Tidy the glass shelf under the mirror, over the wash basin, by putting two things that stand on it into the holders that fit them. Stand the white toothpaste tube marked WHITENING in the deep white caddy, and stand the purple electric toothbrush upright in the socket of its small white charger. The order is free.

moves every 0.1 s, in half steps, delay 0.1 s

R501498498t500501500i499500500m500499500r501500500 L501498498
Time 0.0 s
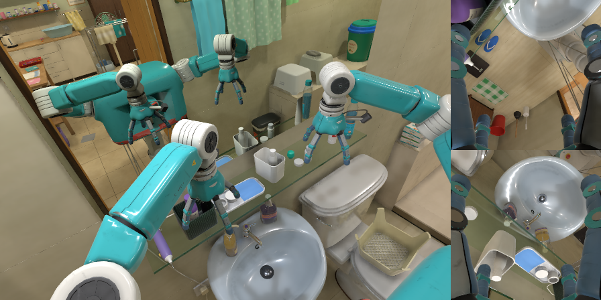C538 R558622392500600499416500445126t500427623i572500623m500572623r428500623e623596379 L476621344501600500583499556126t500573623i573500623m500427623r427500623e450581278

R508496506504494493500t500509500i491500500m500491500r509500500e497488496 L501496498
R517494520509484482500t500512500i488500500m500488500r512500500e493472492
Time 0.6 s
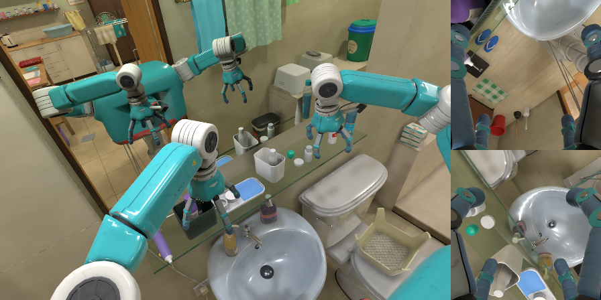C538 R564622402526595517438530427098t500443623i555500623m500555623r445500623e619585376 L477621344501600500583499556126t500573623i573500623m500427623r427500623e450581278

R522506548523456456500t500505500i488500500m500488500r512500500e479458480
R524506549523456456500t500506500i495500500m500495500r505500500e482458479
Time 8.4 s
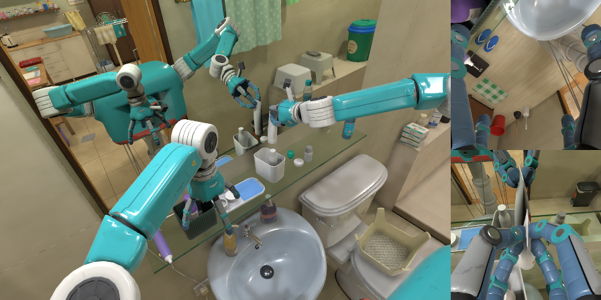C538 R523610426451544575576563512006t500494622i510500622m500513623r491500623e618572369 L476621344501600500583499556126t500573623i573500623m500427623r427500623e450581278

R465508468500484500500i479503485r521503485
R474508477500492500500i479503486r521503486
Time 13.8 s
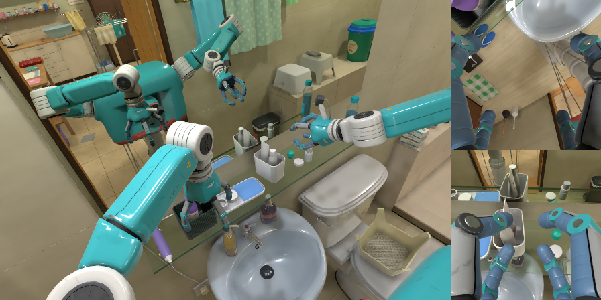C538 R543615407448547571576563514040t500474623i526500623m500527623r473500623e641574364 L473621343501600501569498573106t500560623i560500623m500440623r440500623e448581276

L477500492501436498500t500495500i489500500m500511500r511500500
L477500492502436496500t500495500i489500500m500511500r511500500
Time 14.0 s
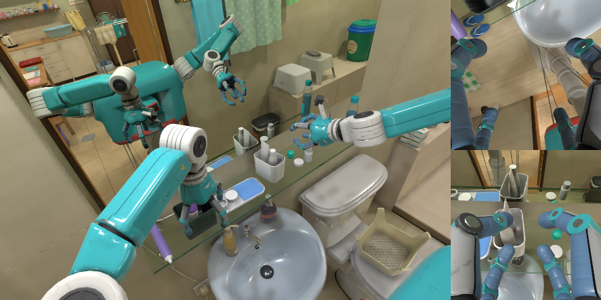C538 R543615407448547571576563514040t500474623i526500623m500527623r473500623e641574364 L470621342502600501549498587096t500556624i553500624m500447624r447500624e447580274

L476502494502436496500t500494500i489500500m500511500r511500500
L475504496499436497500t500493500i489500500m500511500r511500500
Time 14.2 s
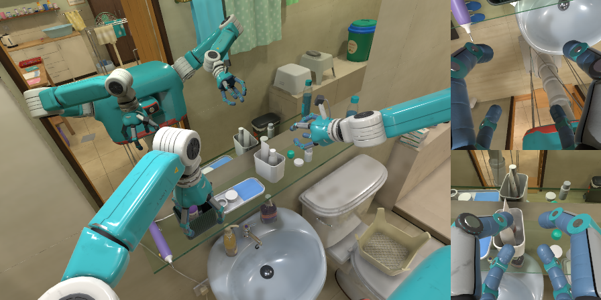C538 R543615407448547571576563514040t500474623i526500623m500527623r473500623e641574364 L467622342503600503521497598083t500552624i545500624m500455624r455500624e445580272

L475504496499436497500t500492500i495500500m500505500r505500500
L477504497502436496500t500491500i495500500m500505500r505500500
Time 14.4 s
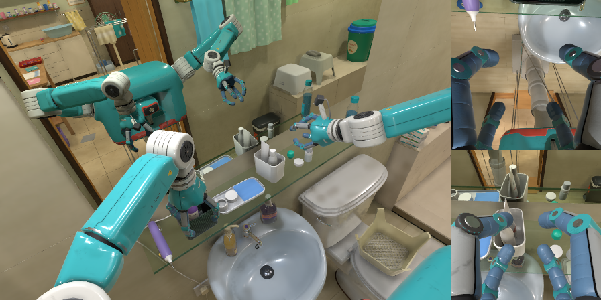C538 R543615407448547571576563514040t500474623i526500623m500527623r473500623e641574364 L465623342504600503503497600076t500548624i541500624m500459624r459500624e445580271

L475504496502436496500t500491500
L475506496501436498500t500499499i493500499m500507499r507500499e496492487
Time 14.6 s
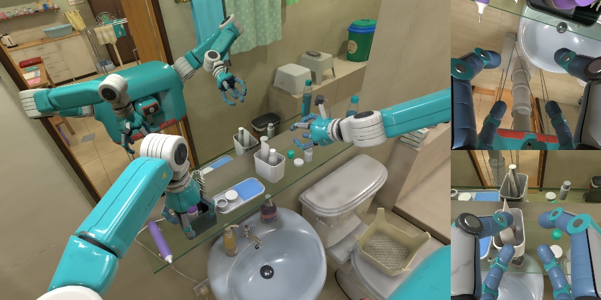C538 R543615407448547571576563514040t500474623i526500623m500527623r473500623e641574364 L462624342504600505479496598068t500542624i540500624m500460624r460500624e443580269

L476506499499436497500t500490498i480500495m500520495r520500495e499490488
L478506500501436498500t500496499i496500499m500504499r504500499
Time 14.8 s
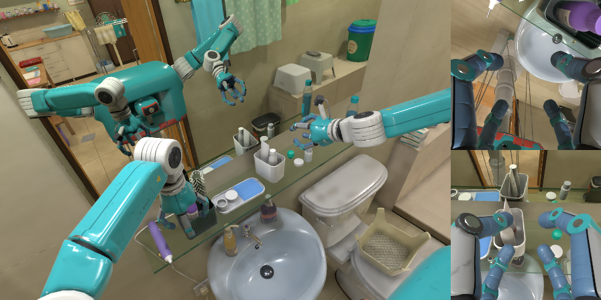C538 R543615407448547571576563514040t500474623i526500623m500527623r473500623e641574364 L459625342504600505456497590059t500540623i533500622m500467622r467500622e443579268

L476506499501436498500t500498500i505500501m500495501r495500501
L476506499502436496500
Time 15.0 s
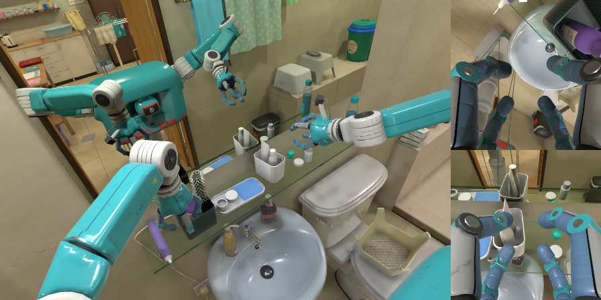C538 R543615407448547571576563514040t500474623i526500623m500527623r473500623e641574364 L457626342503600507436497576055t500537622i532500622m500468622r468500622e443578267

L476506499500436496500
L478508500499436497500
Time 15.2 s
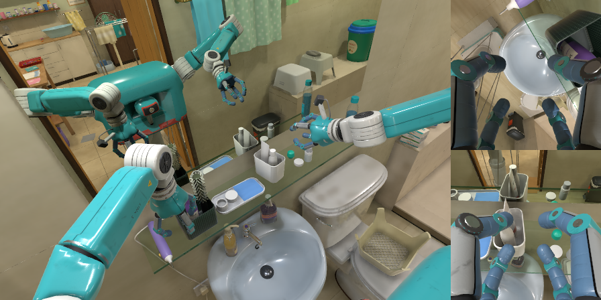C538 R543615407448547571576563514040t500474623i526500623m500527623r473500623e641574364 L454627342504600508419498559061t500538623i537500623m500463623r463500623e442578266

L478508500501436498500
L477508501501436498500
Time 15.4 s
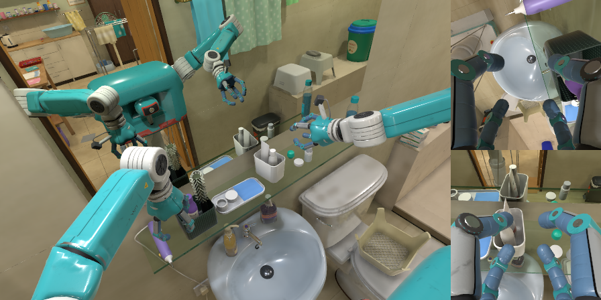C538 R543615407448547571576563514040t500474623i526500623m500527623r473500623e641574364 L451628342503600509407499537062t500538623i537500623m500463623r463500623e442578265

L477508501501436498500
L478508502501436498500
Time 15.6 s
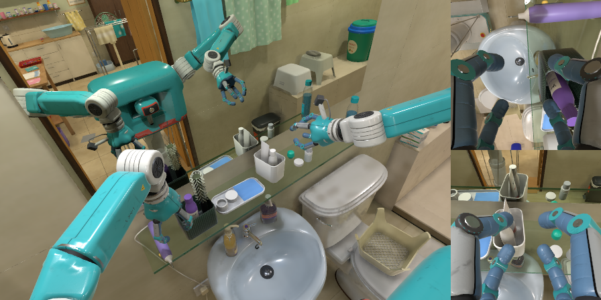C538 R543615407448547571576563514040t500474623i526500623m500527623r473500623e641574364 L448630342501600509401500514062t500538623i537500623m500463623r463500623e442578265

L478508502501436498500
L478510502500436496500
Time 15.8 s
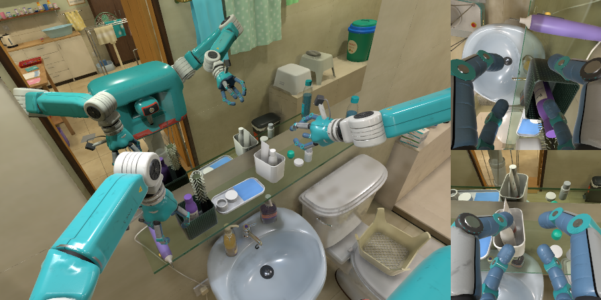C538 R543615407448547571576563514040t500474623i526500623m500527623r473500623e641574364 L446631343500600510401501490062t500538623i537500623m500463623r463500623e442578265

L478510504500436496500
L478512504501434498500
